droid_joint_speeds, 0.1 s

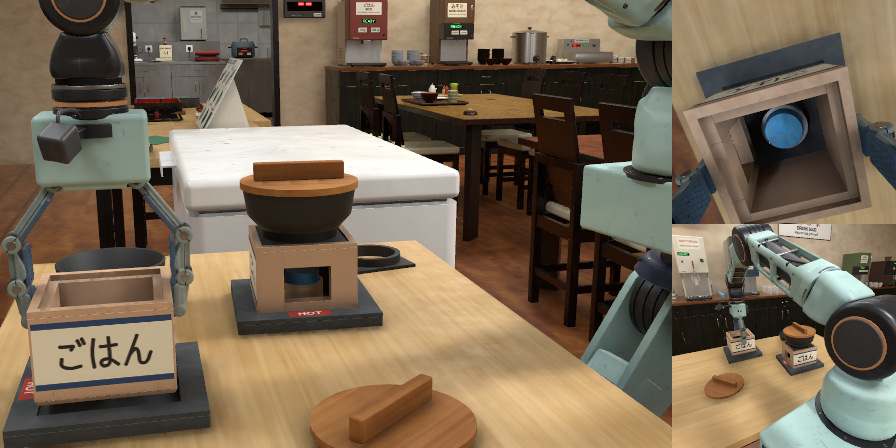R joints -4 60 -18 55 17 67 88, 688 -52 89, 0 0 -100, -99 17 0, 119. Torso joints 310. Base. Camera 773 691 332, -38 -90 -22, -92 39 -1

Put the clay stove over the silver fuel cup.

[0.01, 0.02, 0.00, 0.03, 0.00, -0.04, -0.02, 0.20, 0.000, 0.000, 0.000, 0.00]
